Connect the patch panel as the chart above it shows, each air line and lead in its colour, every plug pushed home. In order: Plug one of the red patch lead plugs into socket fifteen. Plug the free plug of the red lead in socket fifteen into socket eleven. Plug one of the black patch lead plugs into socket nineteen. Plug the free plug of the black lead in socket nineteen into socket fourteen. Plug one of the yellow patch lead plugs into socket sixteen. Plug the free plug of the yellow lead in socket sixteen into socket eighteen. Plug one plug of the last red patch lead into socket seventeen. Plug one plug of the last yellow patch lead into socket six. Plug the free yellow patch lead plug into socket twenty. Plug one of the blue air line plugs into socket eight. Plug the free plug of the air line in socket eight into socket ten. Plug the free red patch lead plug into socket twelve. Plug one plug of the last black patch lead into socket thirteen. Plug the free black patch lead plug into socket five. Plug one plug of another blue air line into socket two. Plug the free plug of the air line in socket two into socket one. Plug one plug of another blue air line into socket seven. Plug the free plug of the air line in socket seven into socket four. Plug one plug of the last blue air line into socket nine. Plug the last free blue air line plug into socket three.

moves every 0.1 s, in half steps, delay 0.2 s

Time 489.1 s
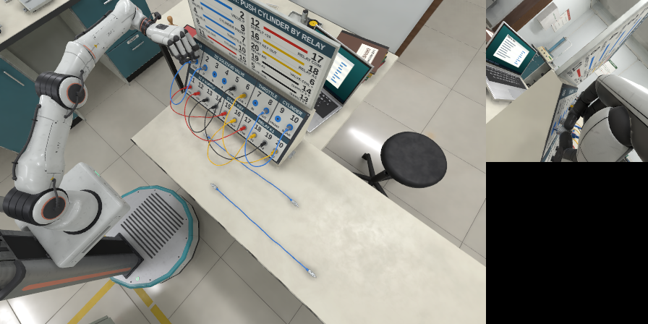C569 R435683429542581459581446478000t525553655i526579657m509564589r485562579l469560572e352636359

R503500501
R503500501
R503500501
R503500503
R503502503
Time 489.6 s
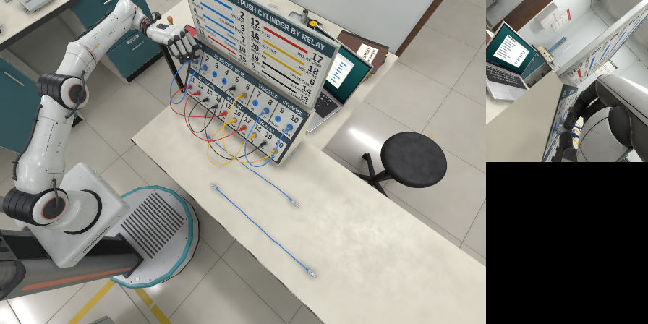C569 R435683430542581459581446478000t524553655i526579657m509564589r485562579l469560572e352638359

hold
R504502500
hold
R505504502
hold
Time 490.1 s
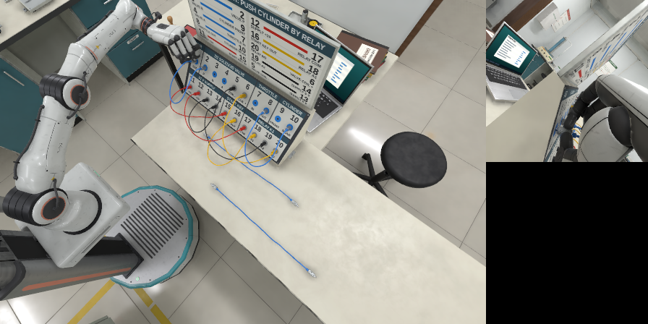C569 R436683430542581459581446478000t524553655i526579657m509564589r485562579l469560572e352639360

R503502501
R503502501
R503504501
hold
R503504501
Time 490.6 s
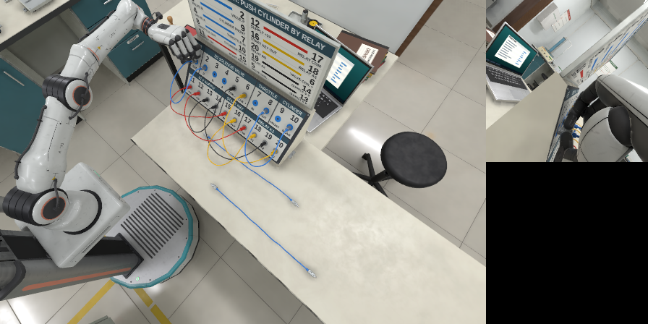C569 R436684431542581459581446478000t524553655i526579657m509564589r485562579l469560572e353641360

R505506502
hold
R505506502t505524486i505477485
hold
hold
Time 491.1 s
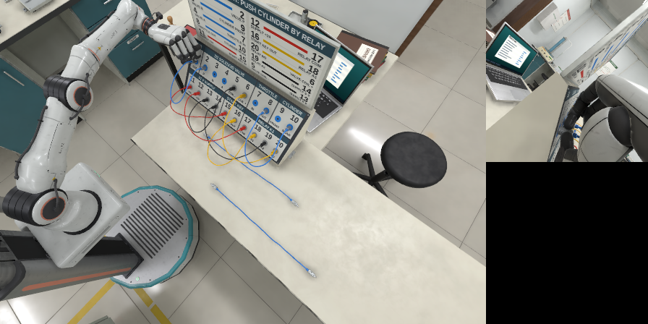C569 R436684431542581460581446477000t523553655i526579657m509564589r485562579l469560572e353642360

hold
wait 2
R502504499
R501502497
R500500496
R500498494
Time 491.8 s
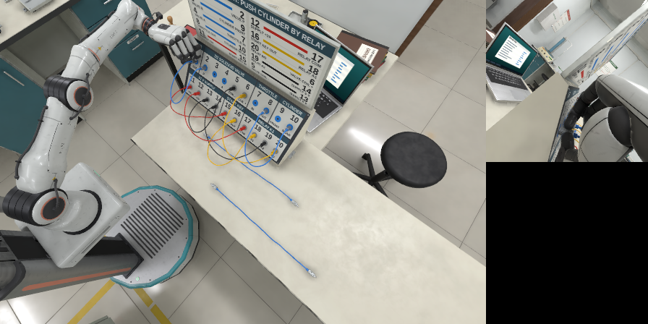C569 R436684431543581460581446477000t522553655i526579657m509564589r485562579l469560572e353642360

R500496494
R499496492t505522488i504479486
Rt505518490i504482489m500500499l500500499
Rt504520489i504480488
Rt504523487i504478486l501500500
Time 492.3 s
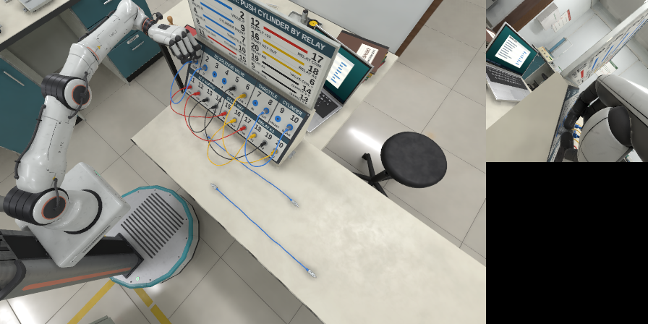C569 R436684431542581459581446478000t523553655i527579657m509564589r485562579l469560572e353640360

Rt504524486i505477485
Rm500500501
hold
hold
R499496496
R500498496
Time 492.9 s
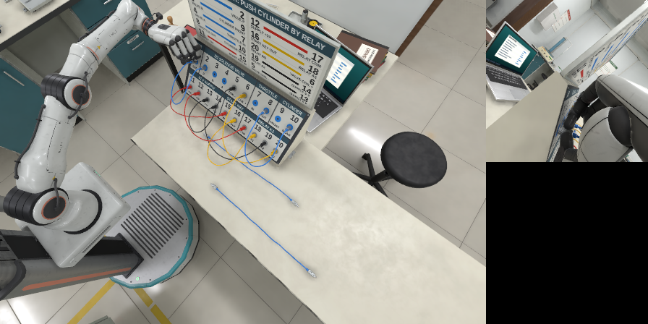C569 R436684431542581459581446478000t523553655i526579657m509564589r485562579l469560572e353639360

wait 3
Rt503516492i503484491
Rt501504498i501496498
Rt500499500i500501500l500500501
Rt500498500i500502500l500500501
Rt500498500i500502500l501500500
Rt500497500i500503500l501500500
Rt500493500i499507500m500499504r500499502l500499502
Rt501494500m500499508r500497508l501497507
Rt501498500m500499508r500498506l501498504
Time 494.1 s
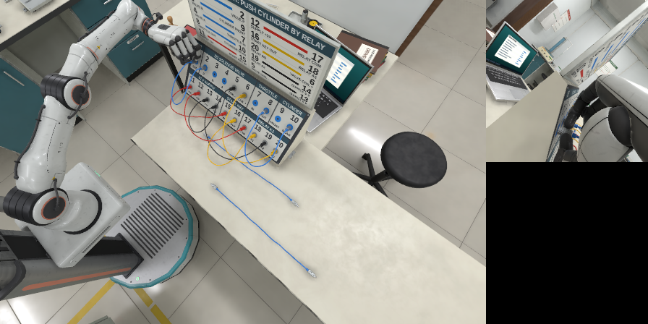C569 R436684431542581459581446478003t523549655i526582657m509564589r485562579l469560572e353639360

Rm499500508r501496506l501498507
Ri500499500m499499507r500497505l500500504
Rm500500503r500498505l500501504
Rm500500503l501500502
Ri500500499m500500503r500500503l501500502
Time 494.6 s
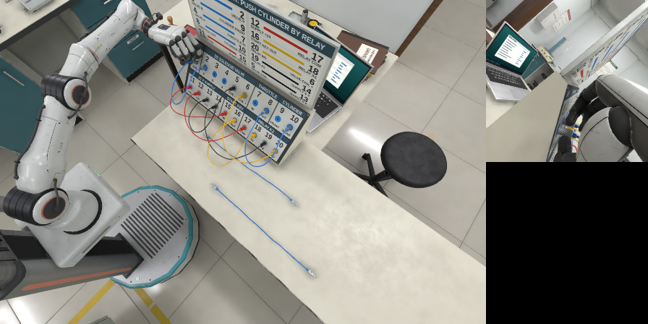C569 R436684431542581459581446478008t524546655i525588657m509563601r486556588l469556580e353639360

Rr500501502
R497492497r500501502l500499502
R487478494
R476462492
R466450490
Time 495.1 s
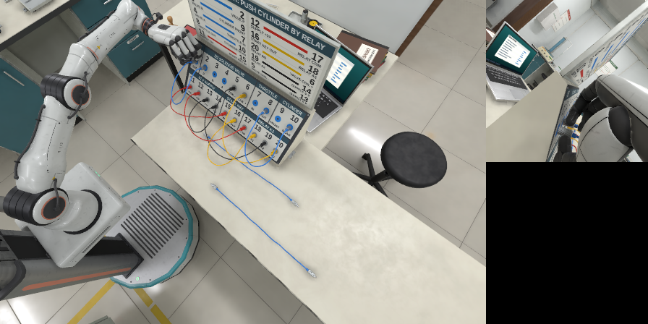C569 R436683431542581459581446478008t524546655i525588656m509562605r486557593l469556584e352638359

R462444485501502502500l501500500
R466446472503506501500
R470454456504510500500
R478462442507512502500
R483466434510514503500
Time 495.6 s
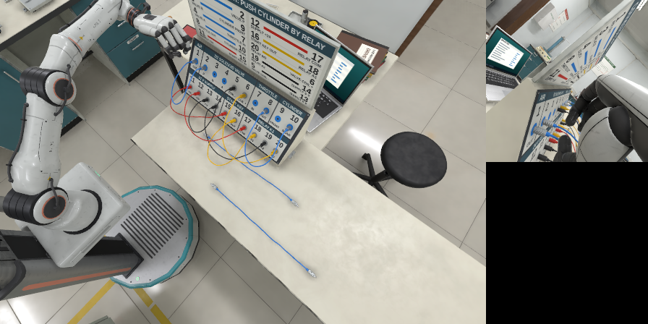C569 R426670427542582460581447475008t524546655i525588656m509562605r486557594l470556584e347624354

R486470430510516503500
R486476435508516503500
R490482450505512502500
R494490468503508501500
R498496484
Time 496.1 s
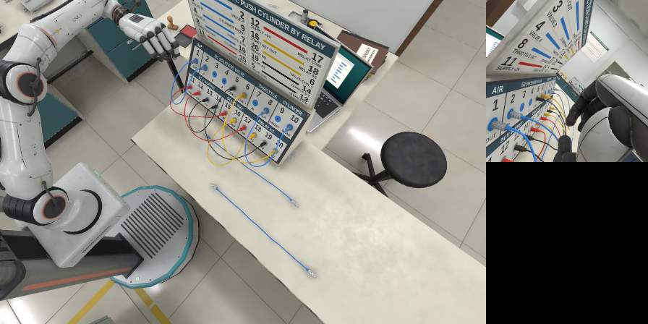C569 R421663411536586463578451461008t524546655i525588656m509562605r486557594l470556584e346607342

R502498493
hold
hold
B500498500
B501490500
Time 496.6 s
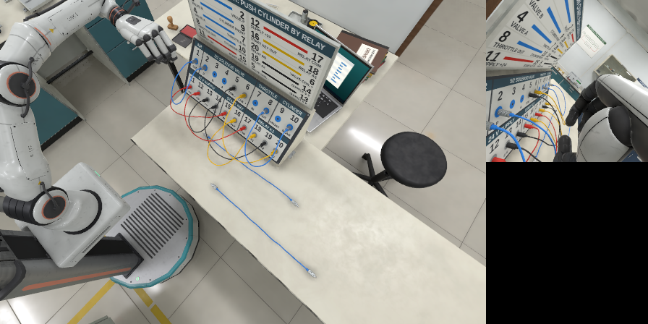C569 R421662408535586463577451459008t524546655i525588656m509562605r486557594l470556584e346607342

B502476500
B503461500
B504451500
B504445500
B504444500
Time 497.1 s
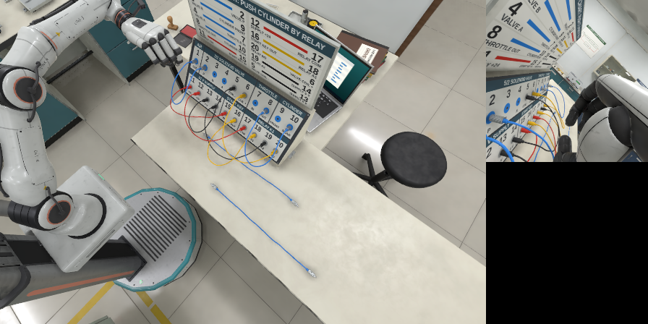C569 R431662401535586462577451459008t524546655i525588656m509562605r486557594l470556584e359607332

B504447500
B503455500
B502466500
B502480500
hold
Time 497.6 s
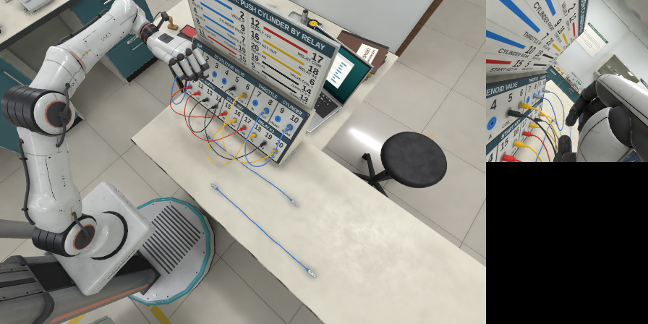C569 R453662384534586463577451459008t524546655i525588656m509562605r486557594l470556584e379607317

hold
hold
hold
hold
hold
